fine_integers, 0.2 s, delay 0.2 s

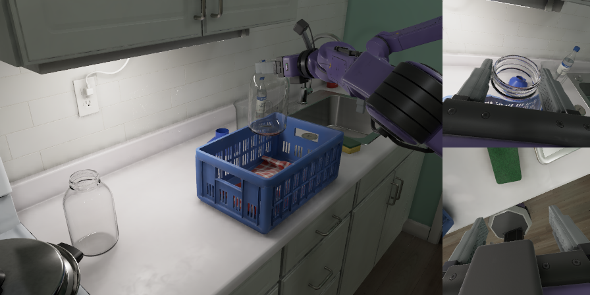R 564 -333 187, 0 0 -100, -24 -97 0, 94. L 678 120 391, 95 -20 -23, -20 -98 0, 68. Camera 113 924 620, 61 -66 -43, -73 -68 0
56444,-33350,18694,-31178,3849,3,9400,67781,11998,39124,23525,-2368,18704,6816

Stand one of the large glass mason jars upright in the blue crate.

56369,-33365,18734,-31173,3849,-13,9400,65132,6070,31310,22914,-3548,18279,5788
